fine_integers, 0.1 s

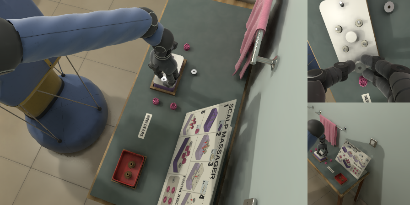R 678 208 97, 0 0 -100, 99 -17 0, 11, tips 0 -18 176, 15 13 178, -15 18 178. Camera 942 -239 1114, -23 30 -93, 87 48 -5
67829,20850,9671,-24026,-20201,26,1120,0,-1818,17623,1517,1271,17807,-1517,1833,17810

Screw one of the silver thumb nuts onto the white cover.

67795,20855,9563,-24026,-20201,25,0,0,-1291,17425,1517,849,17669,-1517,1305,17654
